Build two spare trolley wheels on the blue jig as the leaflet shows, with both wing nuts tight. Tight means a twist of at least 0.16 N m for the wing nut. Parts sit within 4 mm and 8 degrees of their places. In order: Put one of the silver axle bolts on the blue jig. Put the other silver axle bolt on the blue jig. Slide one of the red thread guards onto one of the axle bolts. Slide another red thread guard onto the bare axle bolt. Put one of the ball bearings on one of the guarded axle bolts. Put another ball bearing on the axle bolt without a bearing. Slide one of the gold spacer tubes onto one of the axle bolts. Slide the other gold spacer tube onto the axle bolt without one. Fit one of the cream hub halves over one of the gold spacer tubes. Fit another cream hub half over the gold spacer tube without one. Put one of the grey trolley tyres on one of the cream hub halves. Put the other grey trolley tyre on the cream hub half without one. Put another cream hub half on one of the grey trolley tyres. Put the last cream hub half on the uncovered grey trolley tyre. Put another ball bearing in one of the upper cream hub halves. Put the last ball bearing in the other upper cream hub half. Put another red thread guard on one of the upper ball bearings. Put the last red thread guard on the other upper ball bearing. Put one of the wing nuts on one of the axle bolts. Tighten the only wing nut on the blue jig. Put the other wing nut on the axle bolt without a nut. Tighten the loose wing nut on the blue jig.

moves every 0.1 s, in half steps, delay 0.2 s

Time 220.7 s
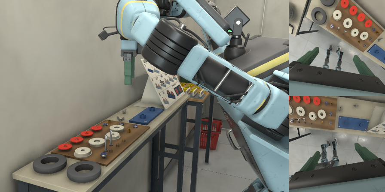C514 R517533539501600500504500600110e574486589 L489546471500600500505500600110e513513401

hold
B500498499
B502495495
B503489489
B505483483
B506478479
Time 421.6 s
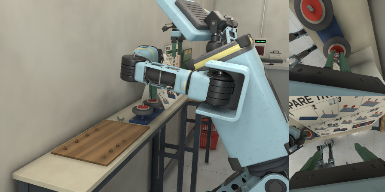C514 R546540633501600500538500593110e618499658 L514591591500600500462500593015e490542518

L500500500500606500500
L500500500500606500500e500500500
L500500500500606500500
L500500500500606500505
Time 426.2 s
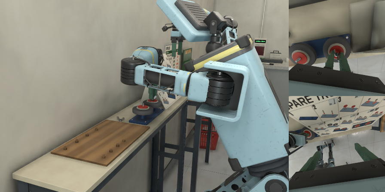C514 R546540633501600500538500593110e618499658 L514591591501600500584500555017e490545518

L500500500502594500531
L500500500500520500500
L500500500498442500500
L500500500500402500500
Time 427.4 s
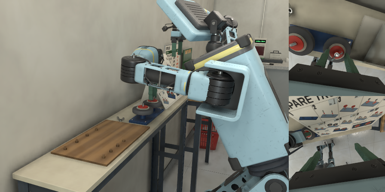C514 R546540634501600500538500593110e618499658 L514591591500600500528500596048e490543518

L500498500498394500500
L500498500500394500500
L500500500500394500500e502486500
L500502500500396500500
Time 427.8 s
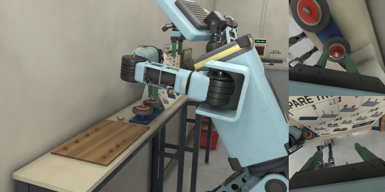C514 R546540633501600500538500593110e618499658 L514591591500600500452500588048e490542518

L500500500500402500469
L500500500500436500500
L500500500500474500500
hold
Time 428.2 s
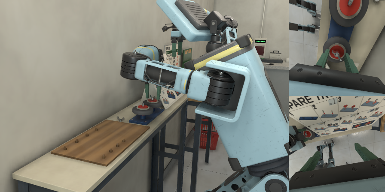C514 R546540633501600500538500593110e618499658 L514591591500600500403500524036e490539518

hold
hold
hold
L500500500500544500500
L500500500500588500500
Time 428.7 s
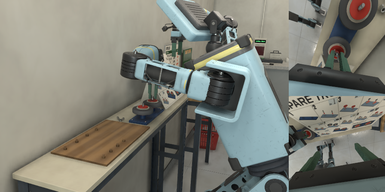C514 R546540633501600500538500593110e618499658 L514591591500600500402500519017e490539518

L500500500500606500500
L500500500500606500500
L500500500500606500500
L500500500500606500500
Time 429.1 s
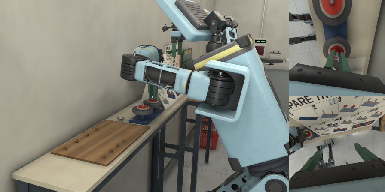C514 R546540634501600500538500593110e618499658 L514591591500600500438500578017e490541518

L500500500500606500500
L500500500500604500500
L500500500500606500500
L500500500500606500500
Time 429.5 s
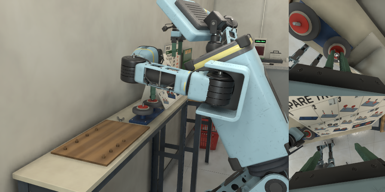C514 R546540634501600500538500593110e618499658 L514591591500600500502500600017e490543518

L500500500500608500500
L500500500500606500500
L500500500500606500500
L500500500500606500500
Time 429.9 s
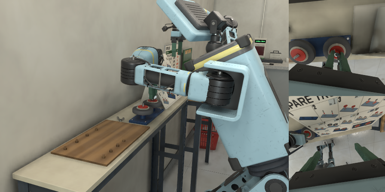C514 R546540633501600500538500593110e618499658 L514591591500600500571500570017e490545518

L500500500500608500500e500500500
L500500500500592500531
L500500500500518500500
L500500500500440500500
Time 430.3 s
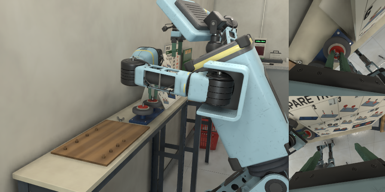C514 R546540633501600500538500593110e618499658 L514591591500600500600500493024e490546518

L500500500500404500500
L500500500500396500500
L500500500500394500500
L500500500500394500500
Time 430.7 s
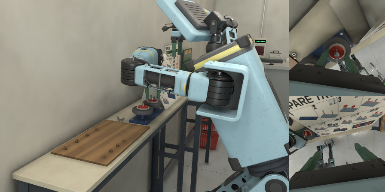C514 R546540633501600500538500593110e618499658 L514591591500600500588500548048e490545518

L500498500500396500500
L500500500500396500500e500486498
L500500500500394500500
L500500500500394500500
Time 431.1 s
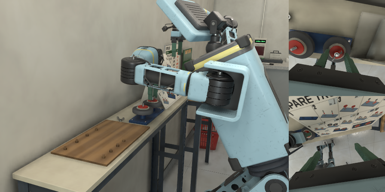C514 R546540633501600500538500593110e618499658 L514591591500600500538500593048e490544518

L500500500500396500500
L500500500500396500500
L500500500500394500500
L500500500500394498500
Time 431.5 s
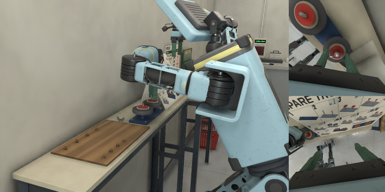C514 R546540633501600500538500593110e618499658 L514591591500600500453500588048e490541518

L500500500500396498500
L500500500500402500469
L500500500500436500500
L500500500500474500500
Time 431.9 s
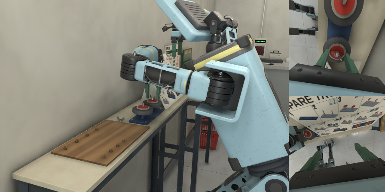C514 R546540633501600500538500593110e618499658 L514591591500600500408500539047e490541518

L500500500
L500500500500500500497
L500500500500500500500
hold
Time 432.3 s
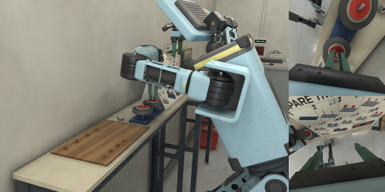C514 R546540633501600500538500593110e618499658 L514591591500600500402500519015e490540518

L500500500500508500500
L500500500500544500500
L500500500500582500500e500500500
L500500500500602500505
